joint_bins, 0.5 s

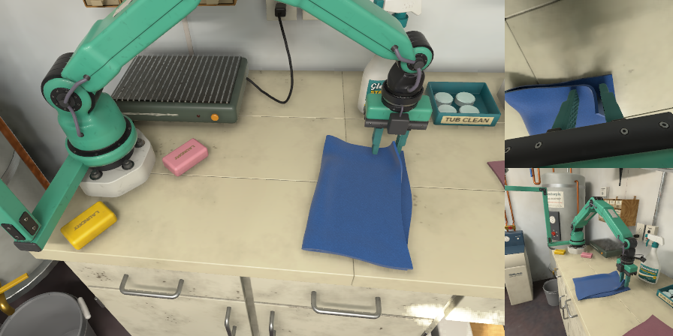R joints -7 51 73 56 -81, 576 67 906, 0 0 -100, 100 -3 0, 33. Camera 409 -509 1465, -14 66 -74, 99 13 -7

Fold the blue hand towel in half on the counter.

131 161 56 168 125 76
